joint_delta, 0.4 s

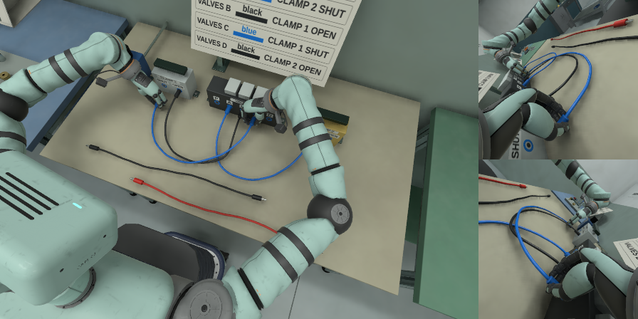R joints 90 58 -55 77 140 -91 -22, 610 -155 44, -1 0 -100, 7 100 0, 9, tips 12 26 105, 19 47 105, 5 48 105. L joints 93 63 -67 81 149 -86 -36, 585 166 21, -1 0 -100, 9 100 0, 8, tips 13 -30 104, 19 -52 105, 5 -50 105. Torso joints 128. Base. Camera 240 -246 687, 35 12 -93, 33 -94 0

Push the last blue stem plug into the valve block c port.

R500499500499500500500491t502518494i499491497m499491496 L519519505524499507540492t503479491i498512496m500510495 B500500500
